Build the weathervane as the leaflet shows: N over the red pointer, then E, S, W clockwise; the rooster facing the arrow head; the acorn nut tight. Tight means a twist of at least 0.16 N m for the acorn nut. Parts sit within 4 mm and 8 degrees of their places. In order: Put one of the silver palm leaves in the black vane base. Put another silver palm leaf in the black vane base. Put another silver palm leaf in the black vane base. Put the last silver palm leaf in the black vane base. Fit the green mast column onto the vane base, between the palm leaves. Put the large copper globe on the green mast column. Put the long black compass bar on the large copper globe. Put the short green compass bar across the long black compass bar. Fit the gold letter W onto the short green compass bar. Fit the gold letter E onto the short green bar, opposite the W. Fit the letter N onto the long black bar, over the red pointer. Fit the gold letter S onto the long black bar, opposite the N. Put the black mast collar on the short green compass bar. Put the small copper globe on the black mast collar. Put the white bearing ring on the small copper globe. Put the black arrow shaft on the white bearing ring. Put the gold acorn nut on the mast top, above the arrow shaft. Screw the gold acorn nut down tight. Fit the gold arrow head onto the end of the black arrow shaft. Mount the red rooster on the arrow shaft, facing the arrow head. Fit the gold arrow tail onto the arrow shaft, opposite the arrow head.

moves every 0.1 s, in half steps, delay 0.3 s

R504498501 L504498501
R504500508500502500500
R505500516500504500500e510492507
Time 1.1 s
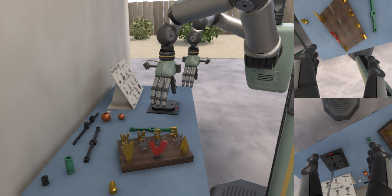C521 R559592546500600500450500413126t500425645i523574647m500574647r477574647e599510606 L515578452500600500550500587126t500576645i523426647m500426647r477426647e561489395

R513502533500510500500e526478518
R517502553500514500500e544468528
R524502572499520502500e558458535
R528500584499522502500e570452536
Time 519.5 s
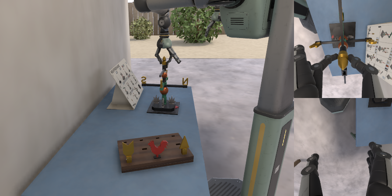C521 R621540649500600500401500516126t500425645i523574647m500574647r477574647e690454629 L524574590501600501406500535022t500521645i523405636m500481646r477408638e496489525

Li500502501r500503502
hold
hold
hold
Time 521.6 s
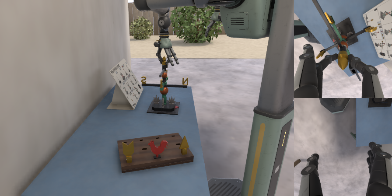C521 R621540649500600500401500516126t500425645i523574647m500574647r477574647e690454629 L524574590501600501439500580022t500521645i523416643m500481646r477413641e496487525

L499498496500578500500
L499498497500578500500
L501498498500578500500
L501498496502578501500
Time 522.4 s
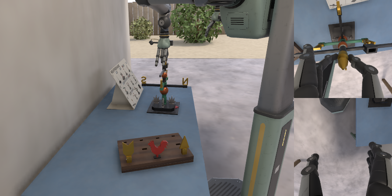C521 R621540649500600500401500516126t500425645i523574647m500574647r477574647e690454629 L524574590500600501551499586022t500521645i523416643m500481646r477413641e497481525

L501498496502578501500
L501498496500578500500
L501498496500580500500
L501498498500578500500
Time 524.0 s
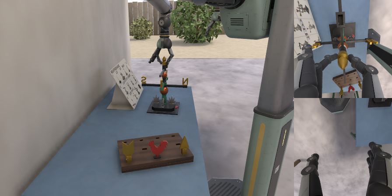C521 R621540649500600500401500516126t500425645i523574647m500574647r477574647e690455628 L524574590500600501594500465025t500522645i523415643m500479647r477413641e498475527

Lt500504500i500498499m500497500r500497498
Li500499500m500496500
Li500497498m500498500r500498498
Li500492494r500492494
Lr500492494
L499498497i500491494
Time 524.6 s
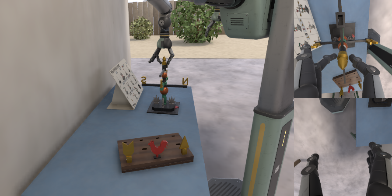C521 R621540649500600500401500517126t500425645i523574647m500574647r477574647e690455629 L524574591500600501594500465032t500525645i523414642m500475647r477412640e498475527

Li500490492r500489491
hold
Lr500492494
hold
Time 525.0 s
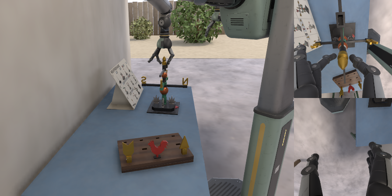C521 R621540649500600500401500516126t500425645i523574647m500574647r477574647e690455629 L524574591500600501594500465033t500526645i523403634m500475647r477406636e498475527

Li500499499r500498498
Li500499499
hold
hold
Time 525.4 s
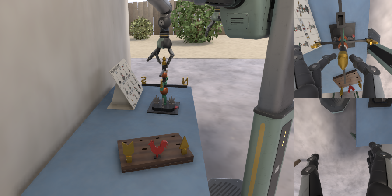C521 R621540649500600500401500516126t500425645i523574647m500574647r477574647e690455629 L524574591500600501594500465033t500526645i523398629m500475647r477398629e498475527

Lt500497500m500503500
Lt500495500m500506500
Lt500495500
Lt500495500m500506500
Lt500497500m500501500
Lt500497499i500501501m500506498r500501501
Lt500494498i500505504m500511496r500505504
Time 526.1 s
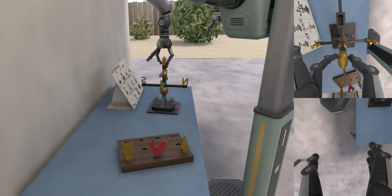C521 R621540649500600500401500516126t500425645i523574647m500574647r477574647e690455629 L524574591500600501594500465024t500522645i523398629m500480647r477398629e498475527

Lt500491496i500506505m500515494r500506505
Li500506505r500506505
Lt500491497i500506505m500515495r500506505
Li500506505r500506505
Li500507505r500507505
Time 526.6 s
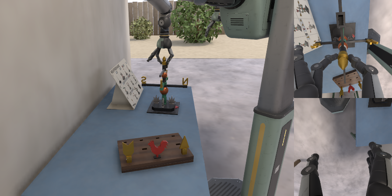C521 R621540649500600500401500516126t500425645i523574647m500574647r477574647e690455629 L524574591500600501594500465022t500521645i523403634m500481647r477403634e498475527

Li500506504r500506504
hold
Li500504502r500504502
hold
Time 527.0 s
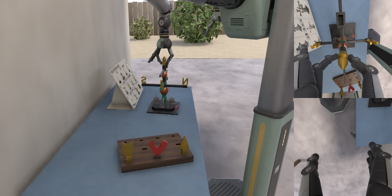C521 R621540649500600500401500516126t500425645i523574647m500574647r477574647e690455629 L524574591500600501594500465022t500521645i523411640m500481647r477411640e498475527

Li500504502r500504502
Li500505502r500504502
Li500505502r500505502
Li500505502r500504502
Li500504502r500504502
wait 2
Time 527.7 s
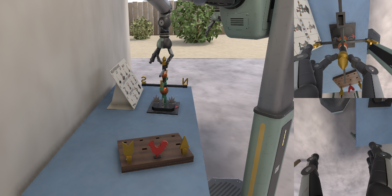C521 R621540649500600500401500516126t500425645i523574647m500574647r477574647e690455629 L524574591500600501594500465022t500521645i523420644m500481647r477419644e498475527

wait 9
Lt500494498m500510497
Lt500498499m500503499
Lt500501500m500499500
hold
Lt500501500
Lt500501500m500499500
Lt500504500m500497500
hold
Lt500502500i500494497r500494497
Li500486492r500486492
Li500483491r500485491
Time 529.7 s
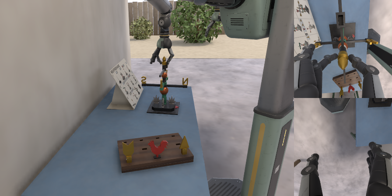C521 R621540649500600500401500516126t500425645i523574647m500574647r477574647e690455629 L524574591500600501594500465029t500524645i523423645m500478647r477421645e498475527

Li500484490r500487491
Li500488492r500488491
Li500493494
Li500496496
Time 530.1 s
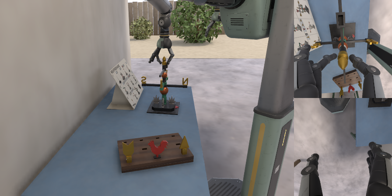C521 R621540649500600500401500516126t500425645i523574647m500574647r477574647e690455629 L524574591500600501594500465031t500525645i523408637m500476647r477408638e498475527

Li500496496r500498498
Li500497498
Lr500499499
Li500496497
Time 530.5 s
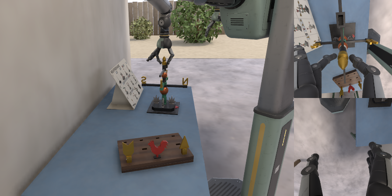C521 R621540649500600500401500516126t500425645i523574647m500574647r477574647e690455629 L524574591500600501594500465031t500525645i523401633m500476647r477399630e498475527

Li500498498
L499500496500494500500
L499500496500472500500i500499499
L501498498500450500500
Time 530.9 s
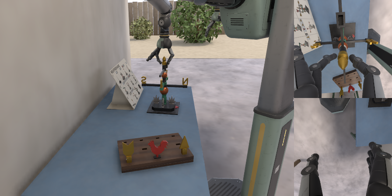C521 R621540649500600500401500516126t500425645i523574647m500574647r477574647e690455629 L524574591500600501594500465031t500525645i523398629m500476647r477398629e498475527

L501498498500440500500
L499498496500440500500
L499498496500438500500
L499498497502438501500
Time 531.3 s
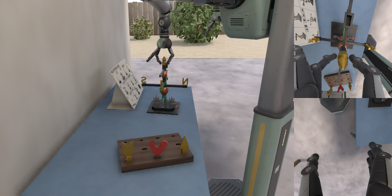C521 R621540649500600500401500516126t500425645i523574647m500574647r477574647e690455629 L524574591500600500600500496031t500525645i523399630m500476647r477398629e498477527

L501498498502440501500
L501500496500440500500
L501500496500440500500
L499498496500440500500
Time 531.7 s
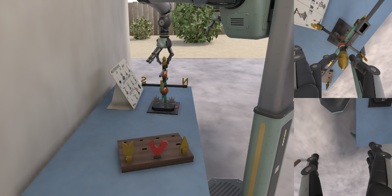C521 R621540649500600500401500516126t500425645i523574647m500574647r477574647e690455629 L524574591499600501591500542031t500525645i523399630m500476647r477398629e497480526

L499498496501438498500
L501498498501438498500
L501498498500440500500
L501498498500440500500
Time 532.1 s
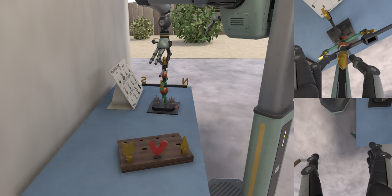C521 R621540649500600500401500516126t500425645i523574647m500574647r477574647e690455629 L524574590500600500562500578031t500525645i523399630m500476647r477398629e497483525

L501500496500440500500
L499500496500440500500
L499498496500440500500
L501498496500440500500
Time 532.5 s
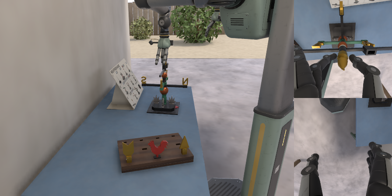C521 R621540649500600500401500516126t500425645i523574647m500574647r477574647e690455629 L524574591500600500521500598031t500525645i523399630m500476647r477398629e497486525

L501498496500438500500
L499498497500438500500
L499498497500440500500
L501500496500440500500
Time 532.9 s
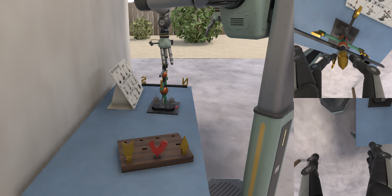C521 R621540649500600500401500516126t500425645i523574647m500574647r477574647e690455629 L524574590500600500474500597031t500525645i523399630m500476647r477398629e497488525

L501500496500440500500
L499498496500440500500
L499498496500440500500
L499498496500440500500
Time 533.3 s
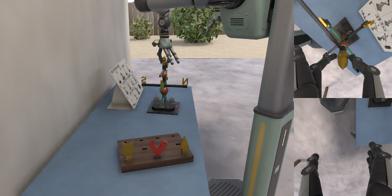C521 R621540649500600500401500516126t500425645i523574647m500574647r477574647e690455629 L524574591500600500434500575031t500525645i523399630m500476647r477398629e497489525

L501500496500444500500
L501498498500468500500
hold
L499498497
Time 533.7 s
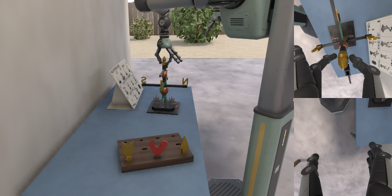C521 R621540649500600500401500516126t500425645i523574647m500574647r477574647e690455629 L524574590500600500410500543031t500525645i523399630m500476647r477398629e497489525

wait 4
Lt500498500i500499499m500503499
Lt500495500m500506499
hold
Lt500495500m500505500
Lt500499500m500501500
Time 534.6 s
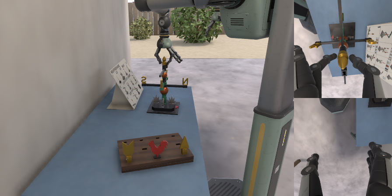C521 R621540649500600500401500516126t500425645i523574647m500574647r477574647e690455629 L524574591500600500406500535029t500525645i523399630m500478647r477398629e497489525

Lt500497499i500499499m500505498r500501501
Lt500494497i500502501m500510496r500505505
Lt500491497i500505504m500514495r500506505
Lt500492497i500507505r500506505
Li500505504r500506505
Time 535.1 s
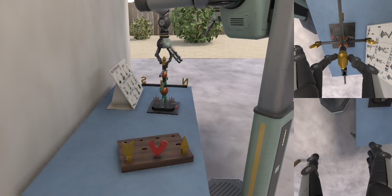C521 R621540649500600500401500516126t500425645i523574647m500574647r477574647e690455629 L524574591500600500406500535023t500521645i523401632m500480646r477399630e497489525

Li500503502r500506505
Lr500507505
Li500501500
Li500503502
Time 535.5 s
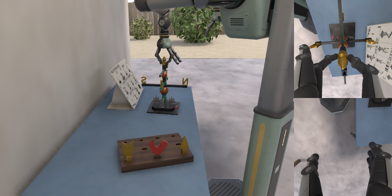C521 R621540649500600500401500516126t500425645i523574647m500574647r477574647e690455629 L524574591500600500406500535022t500521644i523410639m500481646r477406636e497489525

Li500505503r500503502
hold
hold
hold
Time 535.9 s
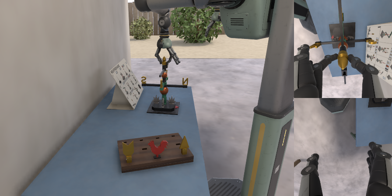C521 R621540649500600500401500516126t500425645i523574647m500574647r477574647e690455629 L524574591500600500406500535022t500521644i523413641m500481646r477411640e497489525

Li500502501
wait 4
Li500502501
hold
hold
L499498496502502501500
L499498496502512501500
L499498496500524500500
L499498497500530500500
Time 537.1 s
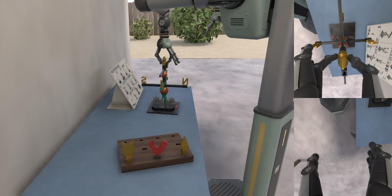C521 R621540649500600500401500516126t500425645i523574647m500574647r477574647e690455629 L524574591500600500406500535022t500521644i523418644m500481646r477413641e497489525

L501498498500532500500
L501498496500532500500
L499498496500530500500
L499498496500530500500
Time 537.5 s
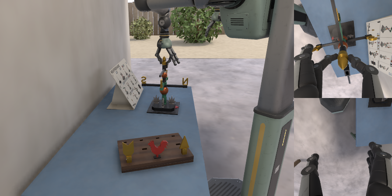C521 R621540649500600500401500517126t500425645i523574647m500574647r477574647e690455629 L524574591500600500414500552022t500520644i523418644m500481646r477413641e497488525

L499498496500530500500
L499498497500530500500
L499498497502530501500
L501498496502532501500
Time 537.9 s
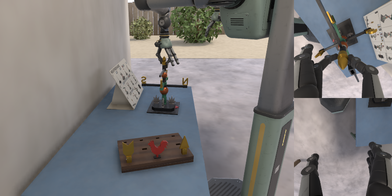C521 R621540649500600500401500516126t500425645i523574647m500574647r477574647e690455629 L524574591500600500429500570022t500521644i523418644m500481646r477413641e497487525

L499498496500530500500
L499498497500530500500
L501498498500530500500
L501498496500530500500
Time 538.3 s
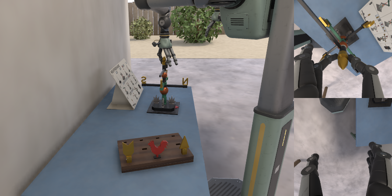C521 R621540649500600500401500516126t500425645i523574647m500574647r477574647e690455629 L524574590500600500447500585022t500521644i523418644m500481646r477413641e497486525

L499498497500532500500
L499498497500532500500
L501498496502526501500
L501498496502516501500
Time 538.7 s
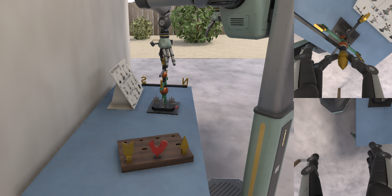C521 R621540649500600500401500516126t500425645i523574647m500574647r477574647e690455629 L524574590500600500468500595022t500521644i523418644m500481646r477413641e497485526

hold
hold
hold
L499498497500520500500
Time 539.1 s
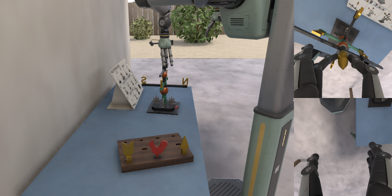C521 R621540649500600500401500516126t500425645i523574647m500574647r477574647e690455629 L524574590500600500483500599022t500521644i523418644m500481646r477413641e497484526

L499498497500550500500
L499498496500570500500
L497498495500574500500
L497498497502574501500
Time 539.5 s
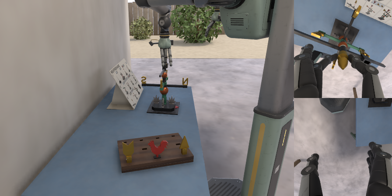C521 R621540649500600500401500516126t500425645i523574647m500574647r477574647e690455629 L524574591500600500500500600023t500521644i523418644m500480646r477413641e497483526

L501498496500576500500
L501498496500574500500
L501498496500574500500
L499498497502574501500
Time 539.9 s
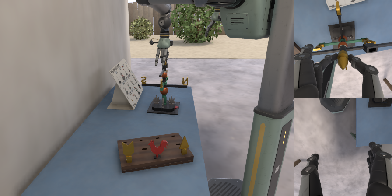C521 R621540649500600500401500516126t500425645i523574647m500574647r477574647e690455629 L524574590500600500553500585023t500521644i523418644m500481646r477413641e497481526

L501498498502574501500
L501498496500576500500t500493498i500501500m500511496
L501498496500574500500
L501498498502574501500t500493498i500501500m500512496
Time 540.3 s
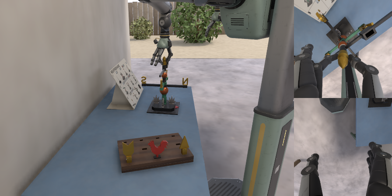C521 R621540649500600500401500516126t500425645i523574647m500574647r477574647e690455629 L524574590500600500590500543022t500521644i523418644m500481646r477413641e497478526

L500498500503572499500t500493498i500502501
L500498500501574498500i500503501
L501496503502556501500
L505496506502524501500
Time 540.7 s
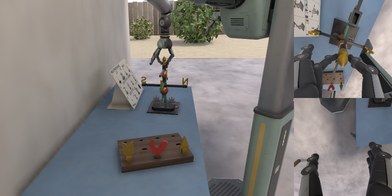C521 R621539649500600500401500516126t500425645i523574647m500574647r477574647e690455629 L524574588500600500599500490019t500518644i523420644m500482646r477413641e497474526

hold
hold
L503498499500500500500
Lt500498499m500505498
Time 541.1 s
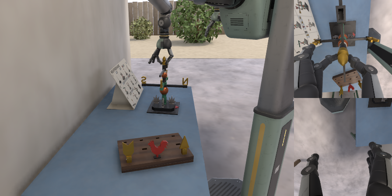C521 R621540649500600500401500516126t500425645i523574647m500574647r477574647e690455629 L523574588499600500594501466017t500518644i523423645m500483646r477413641e498473526

Lt500501500m500501500
Lm500499500
Lt500501500
Lt500501500m500500499
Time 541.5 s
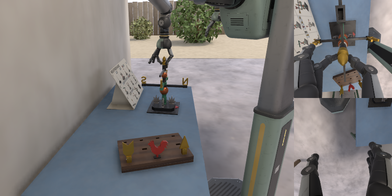C521 R621540649500600500401500517126t500425645i523574647m500574647r477574647e690455629 L523574588499600500594501465019t500518644i523423645m500482646r477413641e498473526

Lt500502500m500499500
Lt500504500m500498500
Lt500503500m500498500
hold
hold
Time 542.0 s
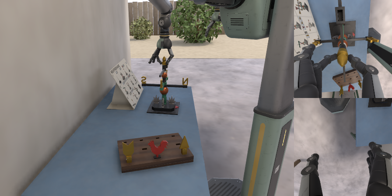C521 R621540649500600500401500517126t500425645i523574647m500574647r477574647e690455629 L524574588499600500594501465024t500521644i523423645m500479646r477413641e498473526

Lt500502500i500489494r500493495
Li500483491m500499500r500492494
Lt500502501r500491494
Li500487491r500490492
Li500490492r500492493
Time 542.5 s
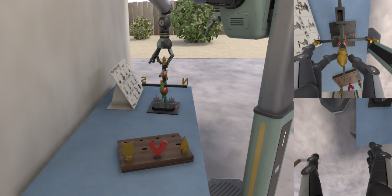C521 R621540649500600500401500517126t500425645i523574647m500574647r477574647e690455629 L524574588499600500594501465028t500523644i523418643m500478646r477410640e498473526

Lt500501500r500494495
Li500495496
hold
hold
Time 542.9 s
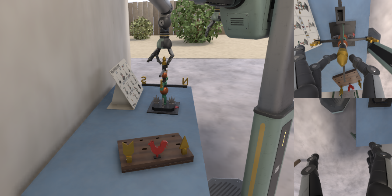C521 R621540649500600500401500516126t500425645i523574647m500574647r477574647e690455629 L524574588499600500594500466030t500525645i523401632m500477646r477400631e498473526

L499498496500494500500
L499498497500472500500
L498498499500450500500
L496500499500440500500
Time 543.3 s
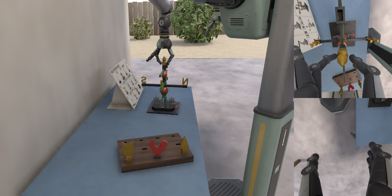C521 R621540649500600500401500516126t500425645i523574647m500574647r477574647e690455629 L524574588499600500594500467031t500525645i523397629m500477646r477398629e498473526

L498500499500440500500
L498500499500440500500
L498498499502438501500
L498498499502438501500
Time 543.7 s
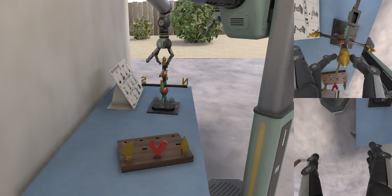C521 R621540649500600500401500516126t500425645i523574647m500574647r477574647e690455629 L523574589500600499600500508031t500526645i523397629m500477646r477398629e497476526

L499498497500440500500t500499500
L497498497500440500500t500498500
L497500497500440500500
L497500497500438500500t500497500
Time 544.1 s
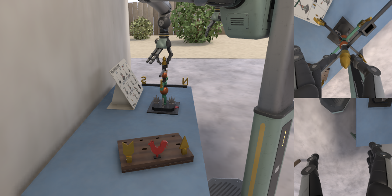C521 R621540649500600500401500516126t500425645i523574647m500574647r477574647e690455629 L523574589500600500585500552033t500527645i523397629m500477646r477398629e497479525

L497498497500438500500
L499498496500440500500t500496499
L502500494500440500500t500496499
L501498496500438500500t500496499
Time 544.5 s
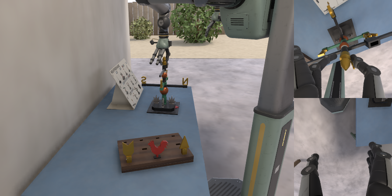C521 R621540649500600500401500517126t500425645i523574647m500574647r477574647e690455629 L523574590500600500553500585033t500527646i523397629m500477646r477398629e496482525

L499498496500440500500t500496499
L499498496500438500500
L499500496500440500500t500496499
L499498496500440500500
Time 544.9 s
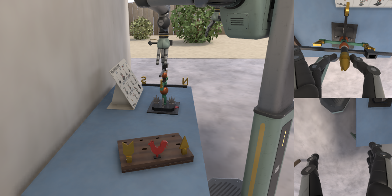C521 R621540649500600500401500516126t500425645i523574647m500574647r477574647e690455629 L523574589500600500509500600032t500526645i523397629m500477646r477398629e496485524

L501498496500438500500
L501498496503440499500
L501498496502440501500
L501498498500440500500t500499500
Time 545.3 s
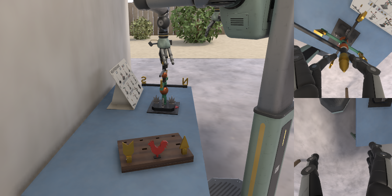C521 R621540649500600500401500516126t500425645i523574647m500574647r477574647e690455629 L523574589501600500463501593030t500524645i523397629m500477646r477398629e496487524

L501500498500440500500t500501500
L501500498500440500500t500502500
L501498498501440498500
L501498498501446498500
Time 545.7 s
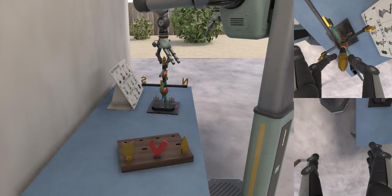C521 R621540649500600500401500516126t500425645i523574647m500574647r477574647e690455629 L523574589501600501425500566028t500523644i523397629m500477646r477398629e495490523

L501498496500466500500t500501500
hold
hold
hold
